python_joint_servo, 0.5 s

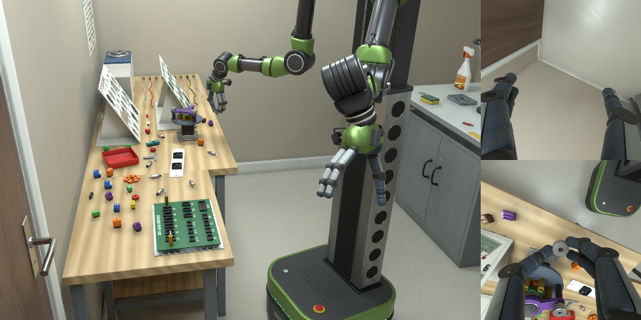R joints 53 -4 92 -15 -55 -153, 304 -553 927, -2 7 -100, -26 96 7, 18, tips 0 -20 145, 12 15 147, -12 15 146. L joints 41 37 76 -30 -114 -46, 532 686 1181, 33 34 -88, -94 6 -33, 126, tips 0 75 145, 12 -74 147, -12 -74 147. Torso joints 840. Base. Camera 1102 1327 1654, -40 -81 -43, -90 44 1
right.servo_j([0.933, -0.078, 1.611, -0.264, -0.955, -2.679])
right.gripper.move(0.018)
right.move_thumb(0.000, -0.020, 0.145)
right.move_index(0.012, 0.015, 0.147)
right.move_middle(-0.012, 0.015, 0.146)
left.servo_j([0.715, 0.639, 1.331, -0.524, -1.985, -0.802])
left.gripper.move(0.126)
left.move_thumb(0.000, 0.075, 0.145)
left.move_index(0.012, -0.074, 0.147)
left.move_middle(-0.012, -0.074, 0.147)
torso.move(0.840)
base.move(0.000, 0.000, 0.000)

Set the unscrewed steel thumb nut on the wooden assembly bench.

right.servo_j([0.933, -0.040, 1.376, -0.313, -0.766, -2.605])
right.gripper.move(0.002)
right.move_thumb(0.000, -0.012, 0.142)
right.move_index(0.012, 0.008, 0.144)
right.move_middle(-0.012, 0.011, 0.145)
